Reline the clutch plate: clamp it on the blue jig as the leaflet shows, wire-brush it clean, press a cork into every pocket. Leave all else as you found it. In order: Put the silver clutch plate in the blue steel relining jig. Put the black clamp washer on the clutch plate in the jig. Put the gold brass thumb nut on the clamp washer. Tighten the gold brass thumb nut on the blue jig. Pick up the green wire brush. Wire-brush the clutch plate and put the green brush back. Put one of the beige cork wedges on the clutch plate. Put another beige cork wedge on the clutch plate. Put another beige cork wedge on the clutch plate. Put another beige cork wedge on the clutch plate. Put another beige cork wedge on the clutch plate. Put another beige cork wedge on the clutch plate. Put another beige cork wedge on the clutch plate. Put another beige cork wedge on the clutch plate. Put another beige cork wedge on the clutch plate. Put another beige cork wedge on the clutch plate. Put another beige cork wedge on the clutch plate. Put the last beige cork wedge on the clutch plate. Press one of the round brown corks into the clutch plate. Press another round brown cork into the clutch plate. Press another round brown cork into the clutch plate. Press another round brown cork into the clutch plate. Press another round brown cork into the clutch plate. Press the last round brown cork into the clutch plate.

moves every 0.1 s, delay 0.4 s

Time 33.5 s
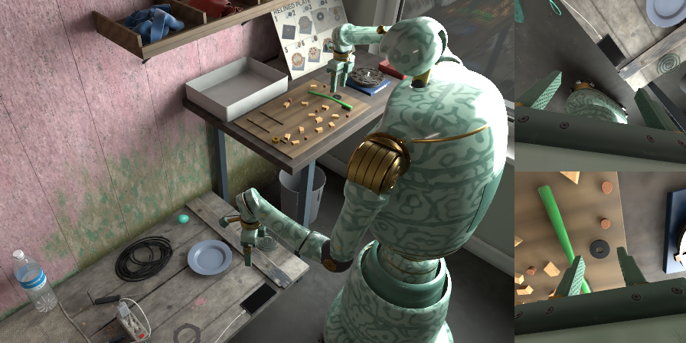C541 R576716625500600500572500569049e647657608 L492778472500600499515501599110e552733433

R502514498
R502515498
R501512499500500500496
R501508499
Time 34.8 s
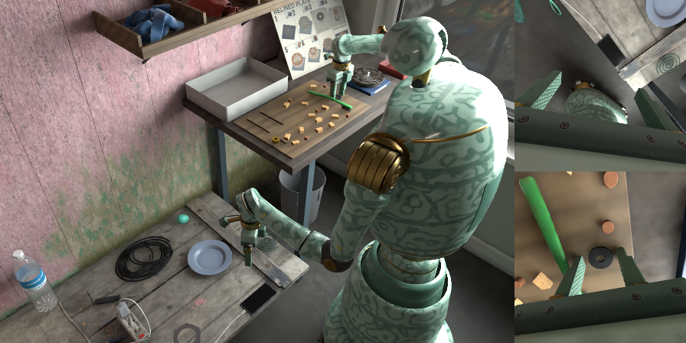C541 R577725624500600500572500569048e647660608 L492778472500600499515501599110e552733433

hold
R501488499
R502476501
R510467508
R520465517
R533475528
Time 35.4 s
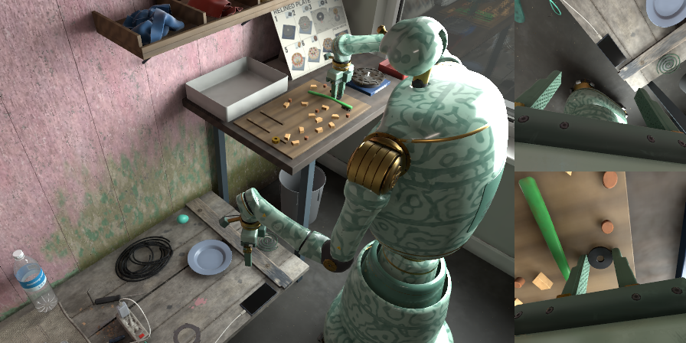C541 R577724624500600500572500569035e646660608 L492778472500600499515501599110e552733433

R544488537
R548493540
R546495539501500500500
R541497535
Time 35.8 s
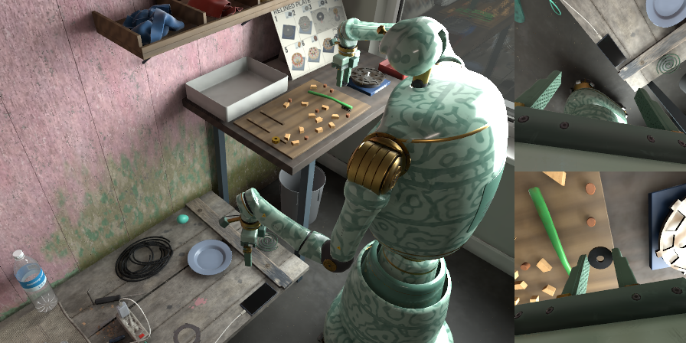C541 R583711630500600500572500569035e651656608 L492778472500600499515501599110e552733433

R534500528
R523507519
R513511512
R506508505
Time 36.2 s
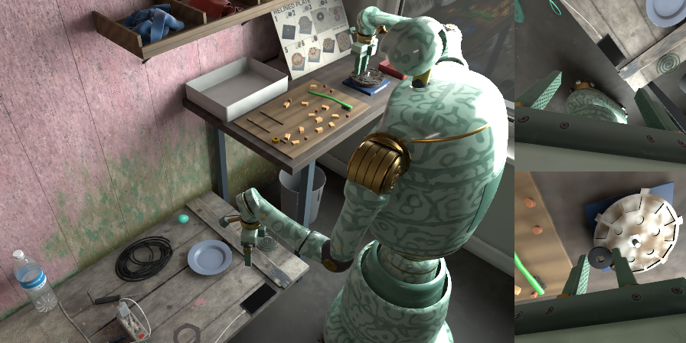C541 R603708647499600499572501569035e661655605 L493778472500600499515501599110e552733433

hold
hold
hold
R499501500
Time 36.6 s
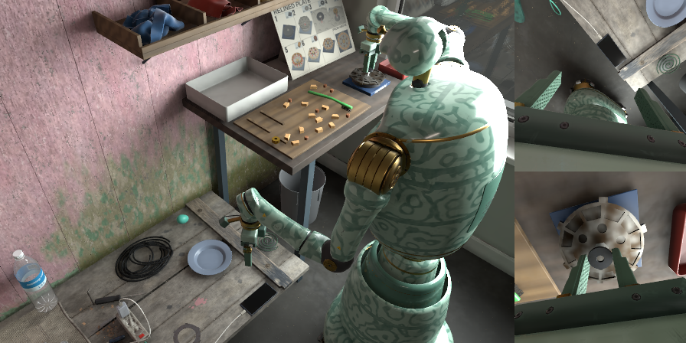C541 R612711655500600500572500569035e664656604 L492778472500600499515501599110e552733433

R499502500
R500503500
R500504500
R500505500
R500504500
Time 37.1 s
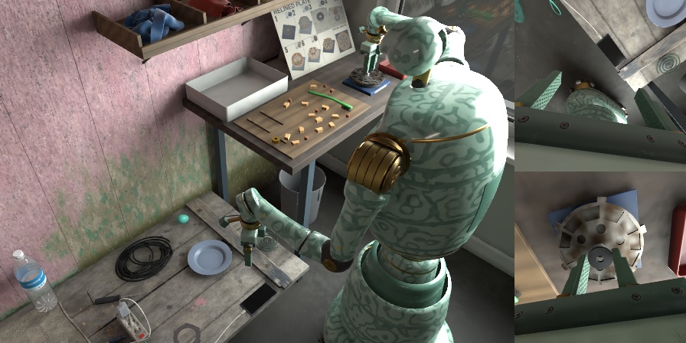C541 R612712655500600500572500569035e664656604 L492778472500600499515501599110e552733433

hold
R501500499
hold
hold
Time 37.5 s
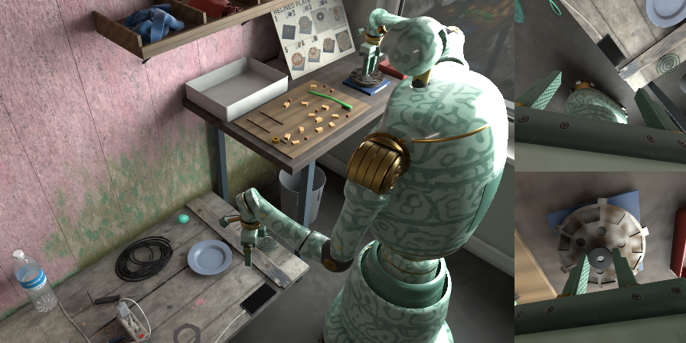C541 R612714655500600500572500569035e664657604 L492778472500600499515501599110e552733433

R500503500
R500507500
R500506500
R500504500
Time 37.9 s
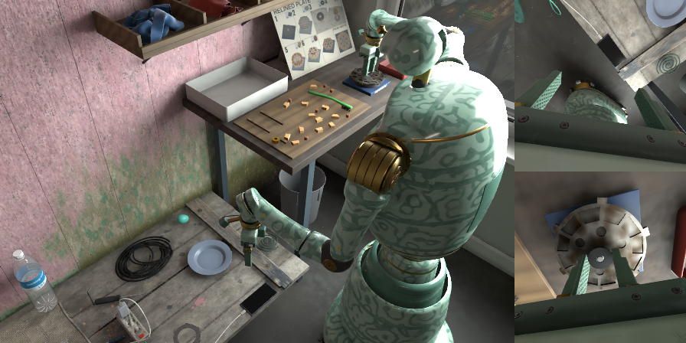C541 R612714655500600500572500569035e664657604 L492778472500600499515501599110e552733433

R500502499
hold
hold
R501500499500500500514
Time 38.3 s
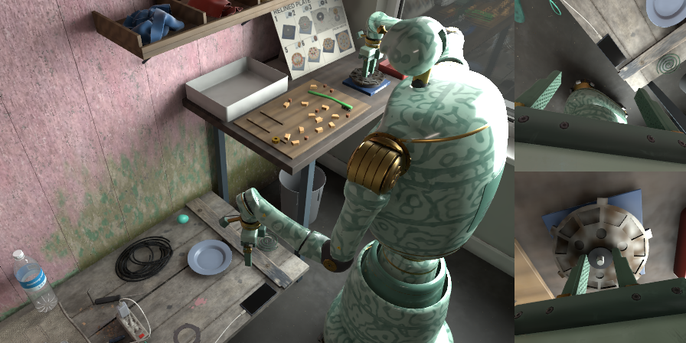C541 R612717655500600500572500569035e664658604 L492778472500600499515501599110e552733433

R501500499500500500509
R500500500
R500499500
R500498500
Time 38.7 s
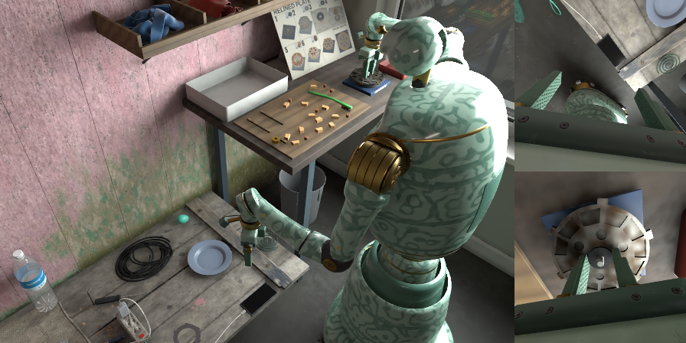C541 R612717655500600500572500569035e664658604 L492778472500600499515501599110e552733433

R499489499500499500500
R496480495500498500503
R487477485500496500500
R476479474500493500496
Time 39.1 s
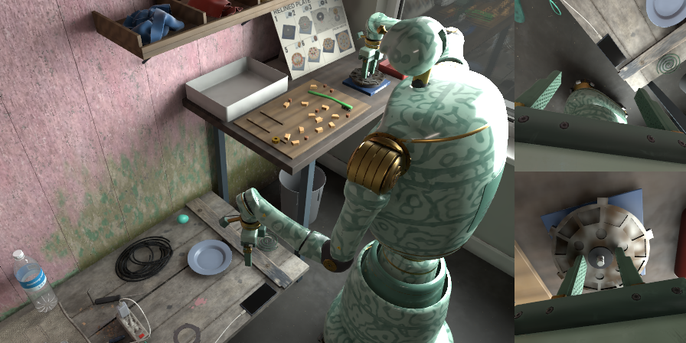C541 R612717655500600500572500569044e664658604 L492778472500600499515501599110e552733433

R466488464500491500500e493494503
R460497457499489500500
R458501455499487500500
R457502454499486500500
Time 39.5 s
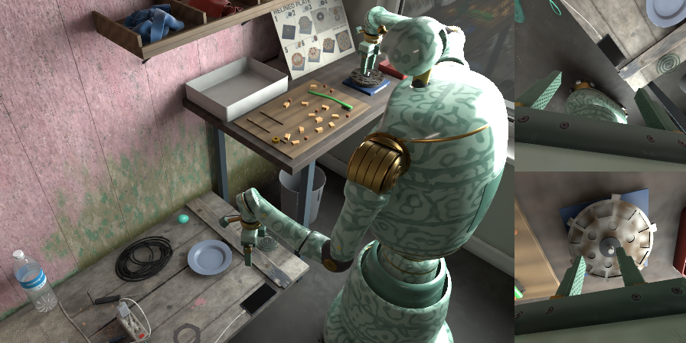C541 R608709650500600501568500573047e664656604 L493778472500600499515501599110e552733433

R457501454499486500500
R456501453499485500500
R456502453499484500500
R457502454500484500500
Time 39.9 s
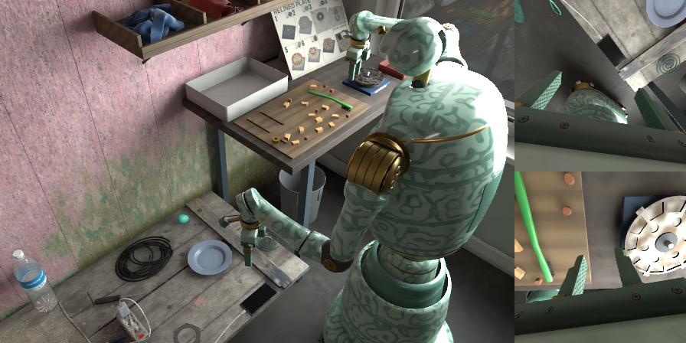C541 R590708632500600501554499584042e659655606 L492778472500600499515501599110e552733433

R458501454500483501500
R458501454499483501500e456497499
R458501455499484500500
R457501455500484500500
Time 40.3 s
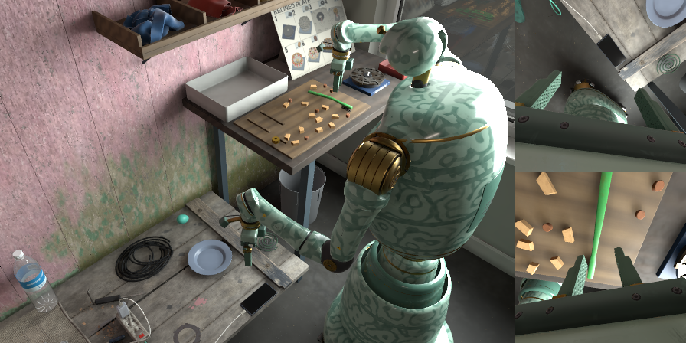C541 R571708611501600500533499594042e645655609 L492778472500600499515501599110e552733433

R457501454500484501500
R457501454500485501500
R458501455499486501500
R458501455499487501500
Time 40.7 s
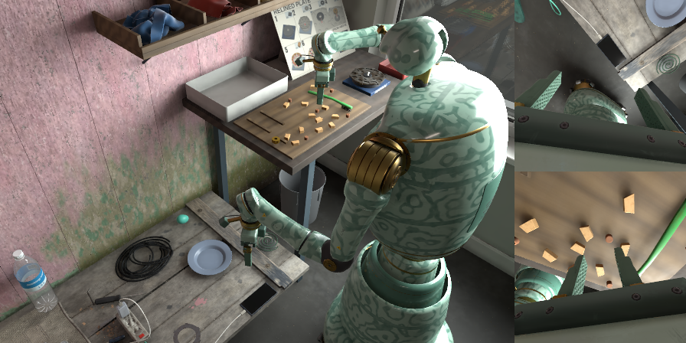C541 R552709591501600500508500600042e625654608 L492778472500600499515501599110e552733433

R458501456500488501500
R460502458500489501500
R466505464500491501500
R474510473500493501500
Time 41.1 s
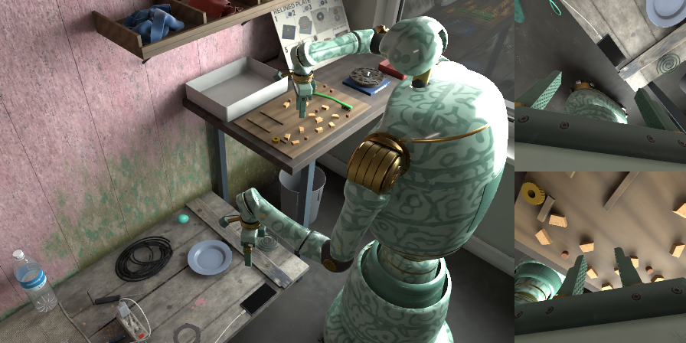C541 R533710570501600500485500599042e602654601 L492778472500600499515501599110e552733433

R484515484500496501500
R492516493
R497510498500499501500
hold
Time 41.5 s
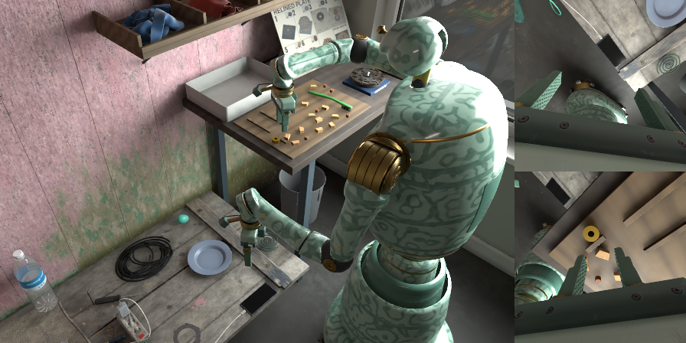C541 R517712553501600500470500595042e582656587 L492778472500600499515501599110e552733433

hold
hold
hold
hold
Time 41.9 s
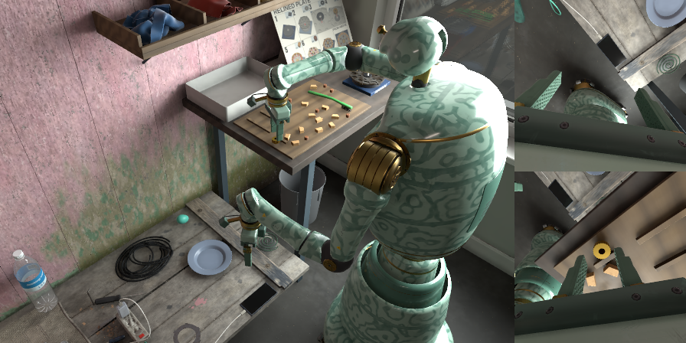C541 R514717550501600500467500594042e578660582 L492778472500600499515501599110e552733433

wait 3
R500506501
R498512502
R498512501
R500509500
R501507500500500501500
R500504500
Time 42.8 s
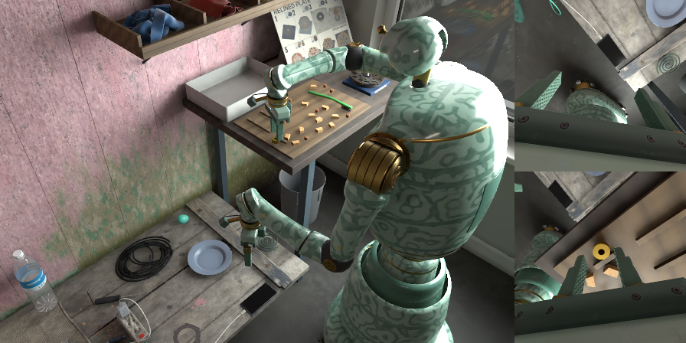C541 R513718550500600500467500594042e578661582 L492778472500600499515501599110e552733433

R500502500
hold
hold
R500499499500500500476
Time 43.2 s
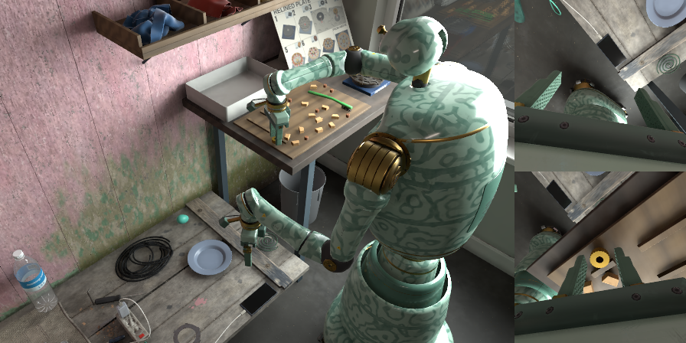C541 R513723550500600500467500594042e578664582 L492778472500600499515501599110e552733433

hold
hold
hold
hold
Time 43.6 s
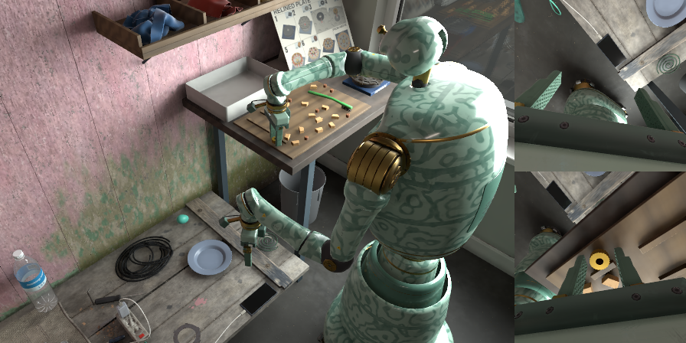C541 R513724550500600500467500594042e578664582 L492778472500600499515501599110e552733433

R501499500
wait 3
R501489500500499500500
R502477502500497500500
R510470510500492500500
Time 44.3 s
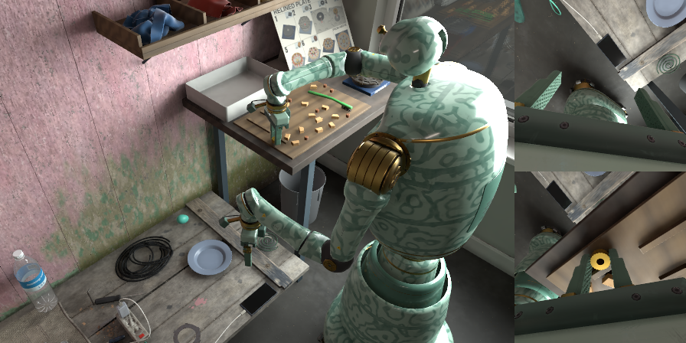C541 R513724550500600500467500594027e578664582 L492778472500600499515501599110e552733433

R520470520500486500500
R532480532500481500500
R540492541500477499500
R544497545499473499500e546511531
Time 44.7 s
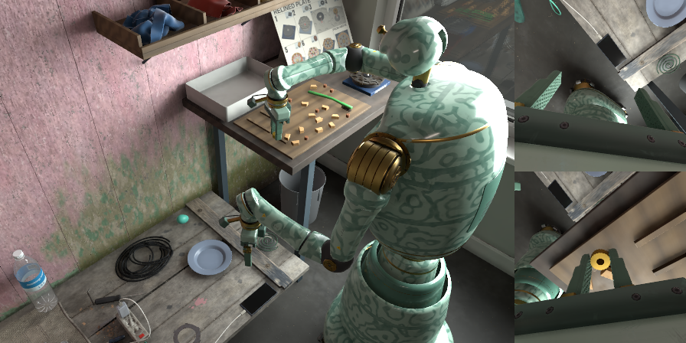C541 R514717551499600500463500593027e578661582 L492778472500600499515501599110e552733433

R545498545500471499500e549513527
R545499545500470499500
R545499545500469499500
R544499545500467500500
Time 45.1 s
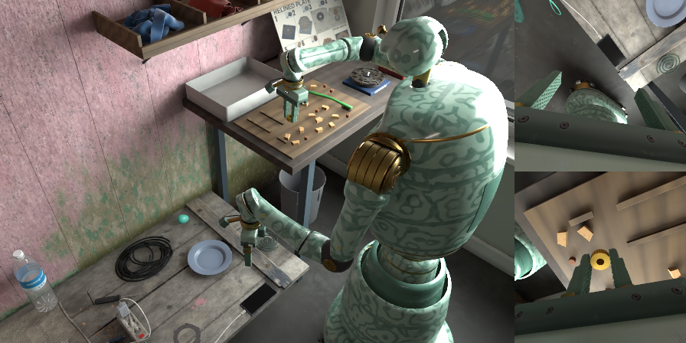C541 R528710566499600500436499577027e592658595 L492778472500600499515501599110e552733433

R544499545500466500500
R545499546501466499500
R545499546501466500500
R544498545500466500500
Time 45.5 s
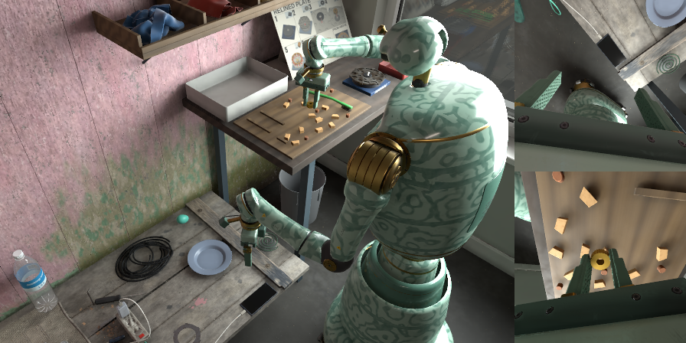C541 R547709587499600499408499540027e614663605 L492778472500600499515501599110e552733433

R544498545500467500500
R544498545501468500500
R544499545501468500500
R544498545501470500500
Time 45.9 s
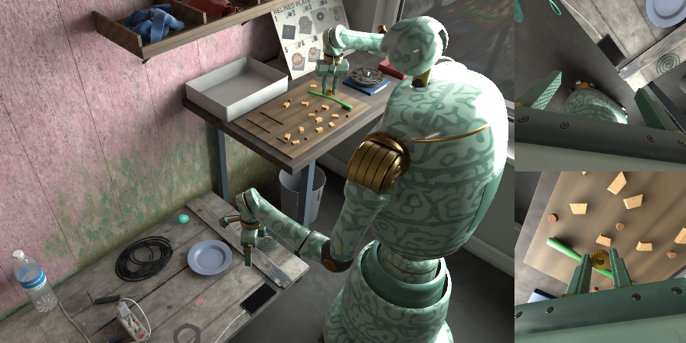C541 R567709607499600499401499488027e636666608 L492778472500600499515501599110e552733433

R544498545501472500500
R542498543501474500500
R540498541501477500500
R535499536501481500500
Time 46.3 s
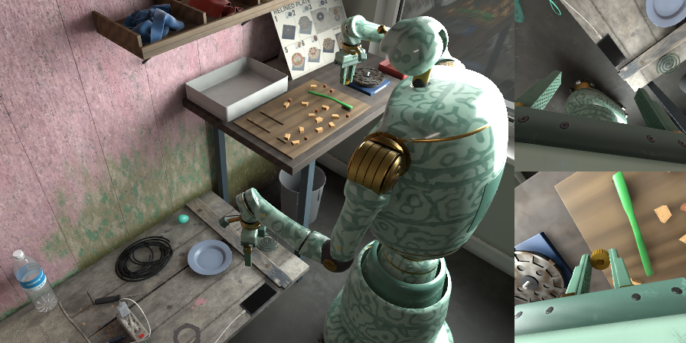C541 R586708627500600499418499442027e653666607 L493778472500600499515501599110e552733433

R529502530500486500500
R520506521500491500500
R512508513501496500500
R506506506
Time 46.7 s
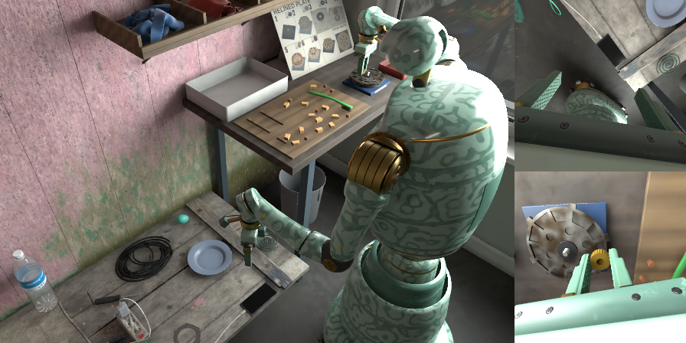C541 R605707646500600500445499416027e662665604 L492778472500600499515501599110e552733433

hold
R499499499500499500500
R499499499
R500499499500500500500
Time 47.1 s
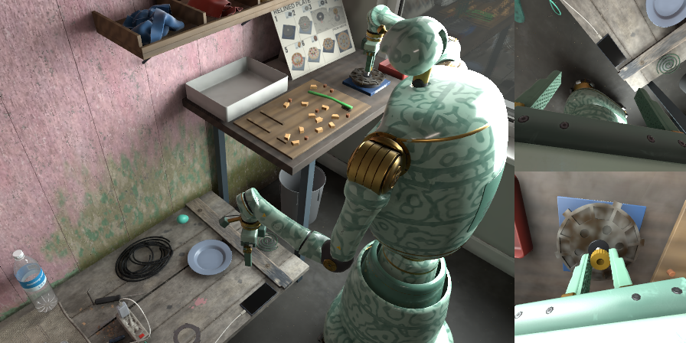C541 R613710655500600499455499411027e663665604 L492778472500600499515501599110e552733433

R500500500
hold
R500501500501500500500
R500503499
R500505499
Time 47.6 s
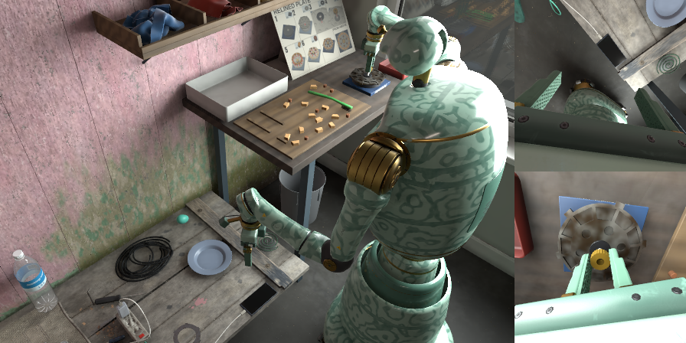C541 R613710655500600500456500410027e663665604 L492778472500600499515501599110e552733433

R500506500
R500506500
hold
R501502500
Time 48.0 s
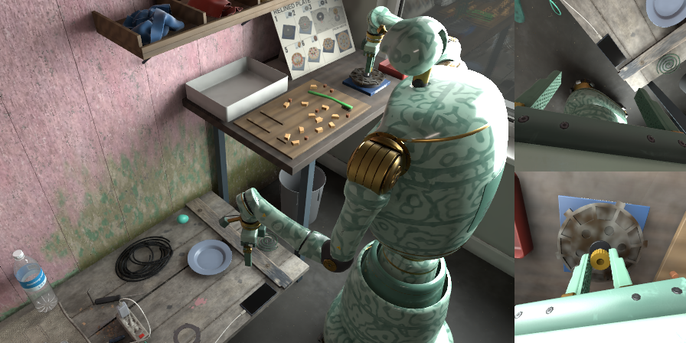C541 R613711655500600501456500410027e663666604 L492778472500600499515501599110e552733433

hold
hold
R500501500500516499500
R500500500500533499500
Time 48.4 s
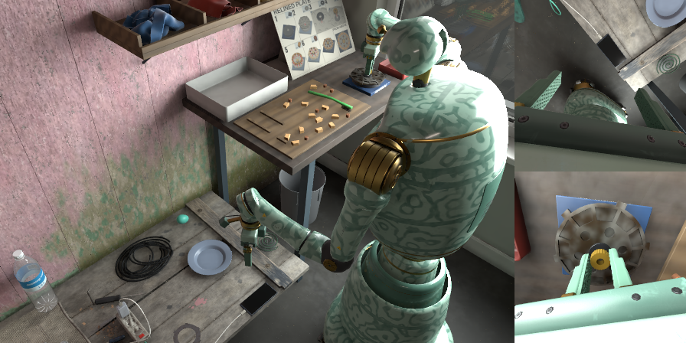C541 R613713655500600501456500410027e663666604 L492778472500600499515501599110e552733433

R500500500500544500500
R501500500500551500500
R501500500500553500500
R501500500500553500500
R501500500500553500500
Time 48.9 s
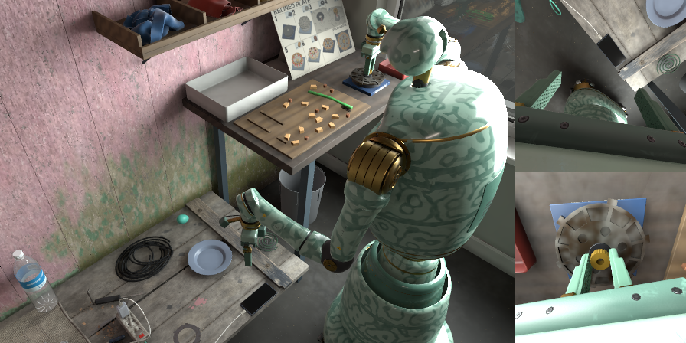C541 R613713655500600500435500424027e663666604 L493778472500600499515501599110e552733433

R501500500500553500500
R501500500500553500500
R502500500500553500500
R502500500500553500500
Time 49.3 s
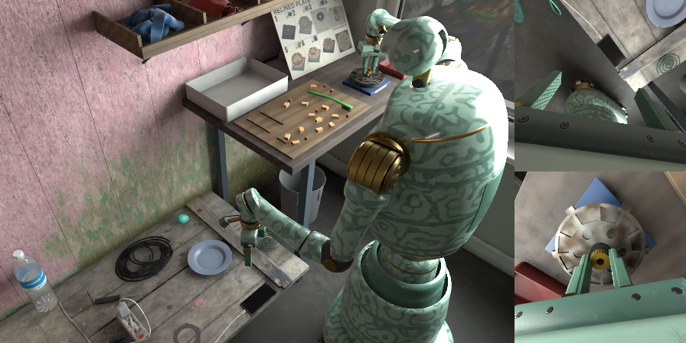C541 R612713655500600500400500493027e664665604 L492778472500600499515501599110e552733433

R502500500500553500500
R502500500500553500500
R502500500500553499500
R502500500500553499500
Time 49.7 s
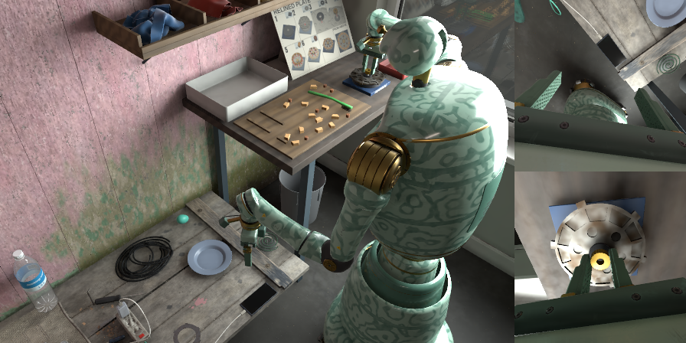C541 R612713655500600500427500568027e664664604 L492778472500600499515501599110e552733433

R502500499500553500500
R502500499500553500500
R502500499499553500500
R502500499499553500500
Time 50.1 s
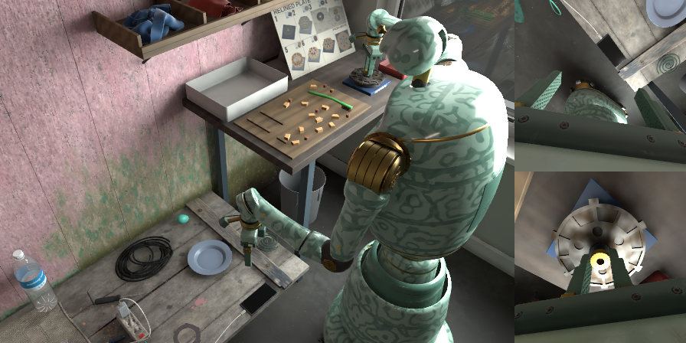C541 R612714655500600501500499600027e664663604 L492778472500600499515501599110e552733433

R502500499499553500500
R502500499499553500500
R502500499500553500500
R501500499500553500500
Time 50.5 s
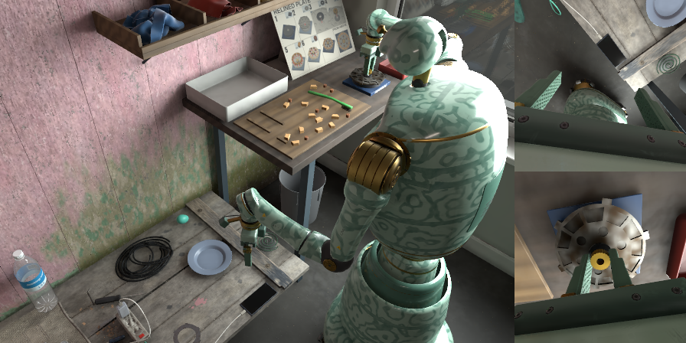C541 R612714655500600501574500568027e664663604 L492778472500600499515501599110e552733433

R501500499500553500500
R501500499500553500500
R501500499499551500500
R501500499500540500500
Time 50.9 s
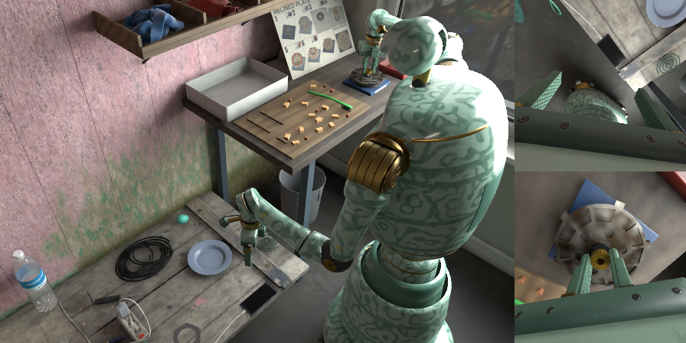C541 R612714655500600501600500492027e664662604 L492778472500600499515501599110e552733433

R501500499500526500500
R501500499500513500500
hold
hold
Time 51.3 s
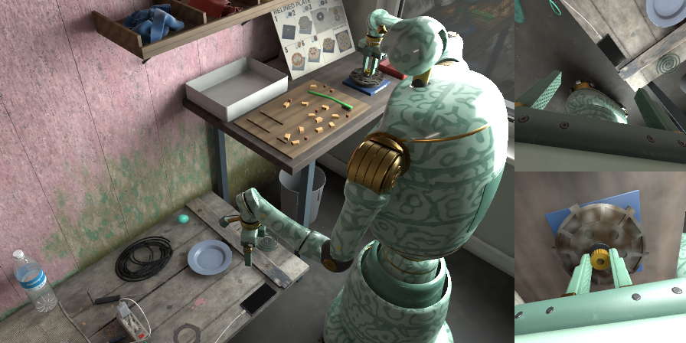C541 R613714655500600500563500422027e664661604 L492778472500600499515501599110e552733433

R501500499500499500515
R500500499500499500509
hold
hold
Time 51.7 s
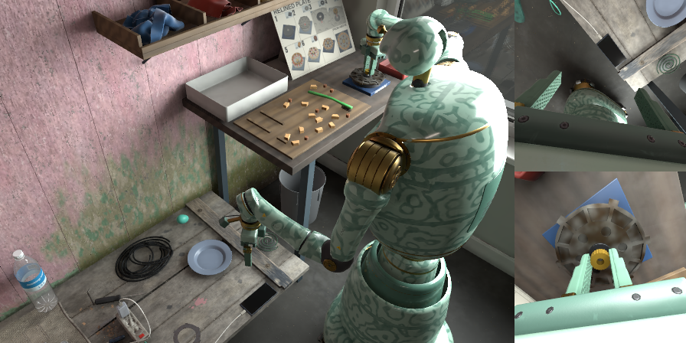C541 R613714655500600501542501409027e664661604 L492778472500600499515501599110e552733433

R500499500500497500500
R501499500500484500500
R501500499500469500500
R500500499500457500500e501497500
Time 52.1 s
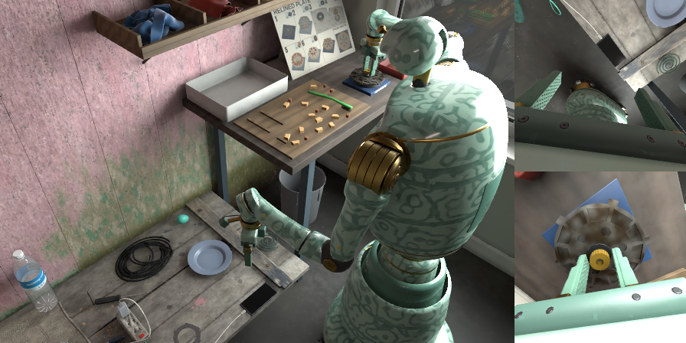C541 R613714655500600501543501410036e664661604 L493778472500600499515501599110e552733433

R500499500500450500500
R500499500500448500500
R501500499500448500500
R500499499500447500500
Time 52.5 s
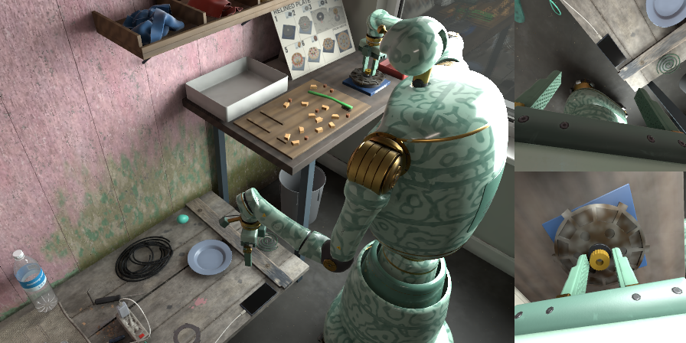C541 R613714655500600501564500423036e664662604 L492778472500600499515501599110e552733433

R500499500500447500500
R500500500500447500500
R501500500500447500500
R501500500500447500500
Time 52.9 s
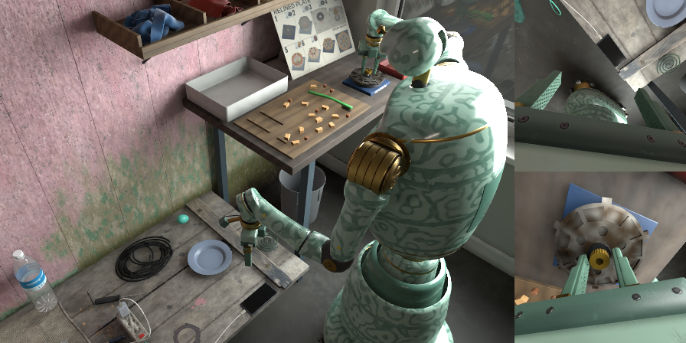C541 R613714655500600501600500491036e664661604 L492778472500600499515501599110e552733433

R500499500500447500500
R500499499500447500500
R500500499500447500500
R500500500501447500500
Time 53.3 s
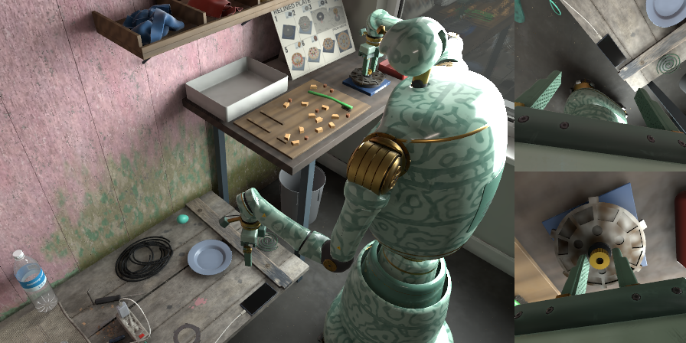C541 R613714655500600500574500567036e664662604 L492778472500600499515501599110e552733433

R500499500501448500500
R501499500500448500500
R500500500500447500500
R500500500500447500500
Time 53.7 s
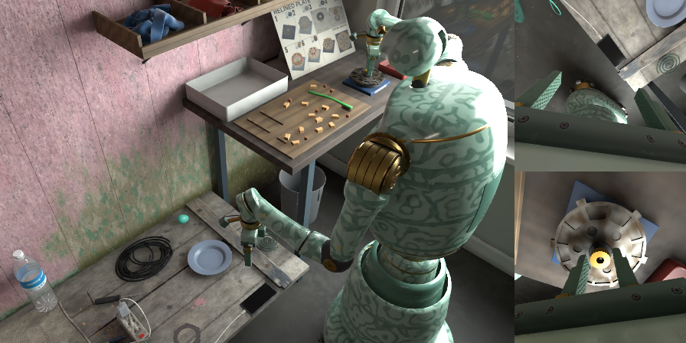C541 R613714655500600500501500600036e664663604 L492778472500600499515501599110e552733433

R500499499500447500500
R500499499500447500500e501499499
R500499500500447500500
R501499500500447500500
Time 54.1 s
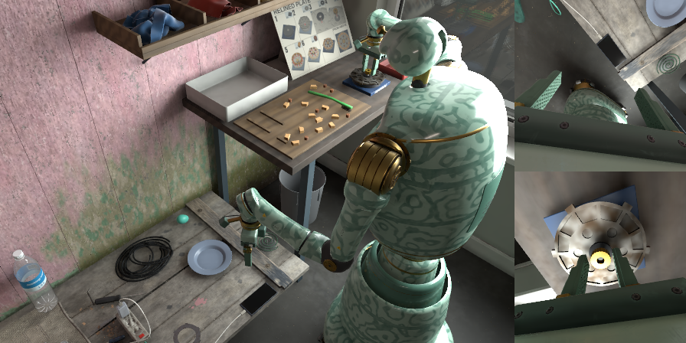C541 R613714655500600500428500570036e664665604 L492778472500600499515501599110e552733433

R501501499500447500500
R500500500500447501500
R499499500500450501500
R500499499500461500500
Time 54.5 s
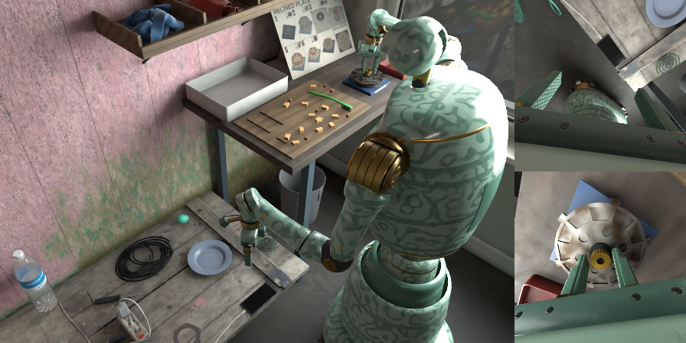C541 R613714655500600500400500495036e663665604 L492778472500600499515501599110e552733433

R500500499500474500500
R500500500500487500500
hold
R501499500
